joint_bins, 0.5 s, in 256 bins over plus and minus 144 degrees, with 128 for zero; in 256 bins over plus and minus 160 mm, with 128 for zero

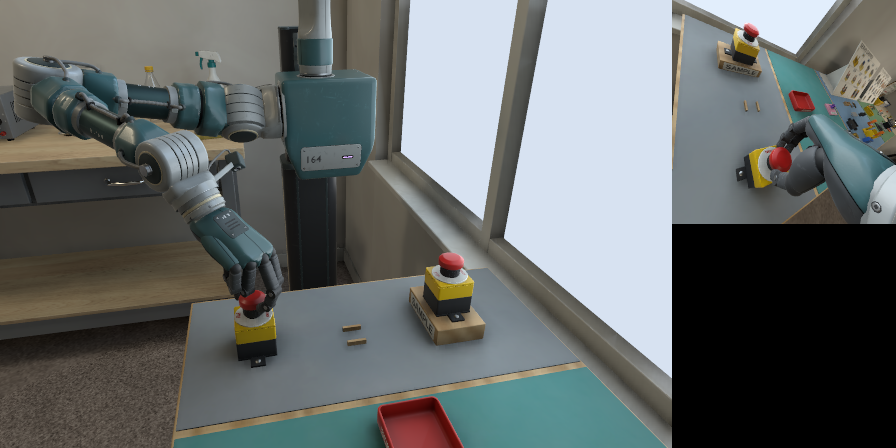R joints 128 68 -132 119 101 -41 -3, 477 -179 91, 1 0 -100, 67 74 1, 31, tips 14 22 124, 24 67 125, 6 68 125, -10 43 56, -22 42 51. Torso joints 574. Base. Camera 1020 -174 465, -88 19 -44, 22 98 0

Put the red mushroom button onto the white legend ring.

113 126 146 137 96 104 188 42 128 128 128 128 128 128 128 128 128 128 128 128 128 128 128 129 128 128 128
